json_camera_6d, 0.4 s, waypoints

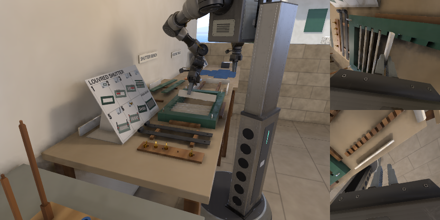R 534 -307 1553, 0 93 36, 66 -28 69, 15. L 151 -105 1246, -26 95 -18, 29 25 92, 7. Base. Camera 446, 0 -93 -37
{"right": {"position": [0.534, -0.307, 1.553], "rotation": [-0.747, -0.239, 0.620, 0.664, -0.276, 0.695], "gripper": 0.015}, "left": {"position": [0.151, -0.105, 1.246], "rotation": [-0.924, -0.184, 0.337, 0.286, 0.255, 0.924], "gripper": 0.007}, "base": [0.000, 0.000, 0.000]}

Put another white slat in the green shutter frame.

{"right": {"position": [0.534, -0.307, 1.552], "rotation": [-0.747, -0.238, 0.620, 0.664, -0.276, 0.695], "gripper": 0.015}, "left": {"position": [0.149, -0.085, 1.239], "rotation": [-0.931, -0.153, 0.332, 0.288, 0.255, 0.923], "gripper": 0.000}, "base": [0.000, 0.000, 0.000]}
